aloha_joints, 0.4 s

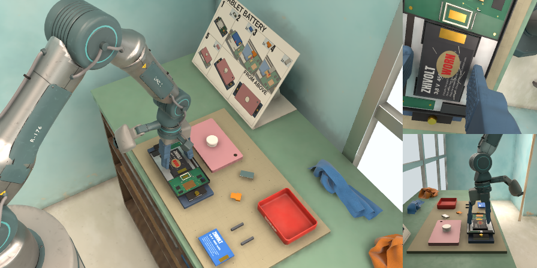R joints 4 48 105 4 34 -75, 534 -27 860, -12 5 -99, -92 38 13, 64. Torso joints 255. Base. Camera -26 -591 1885, 52 40 -75, 61 -80 -1
[0.073, 0.835, 1.836, 0.074, 0.597, -1.314, 0.72, 0.255, 0.000, 0.000, 0.000]

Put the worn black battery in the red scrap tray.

[0.075, 0.859, 1.822, 0.075, 0.586, -1.318, 0.72, 0.255, 0.000, 0.000, 0.000]
